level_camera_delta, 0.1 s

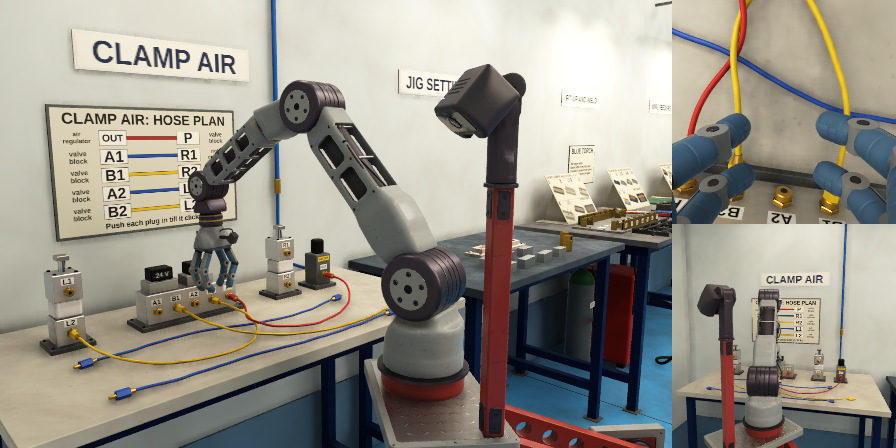R -309 361 1358, 4 100 -3, -59 0 -81, 40, tips 18 -28 147, 18 28 146, -18 27 146, -18 -28 147. Base. Camera 474, 0 15 99, 100 1 0

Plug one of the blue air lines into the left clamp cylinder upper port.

R487496427501471501499t500500500i500501500m500500499r500501500 B500500500
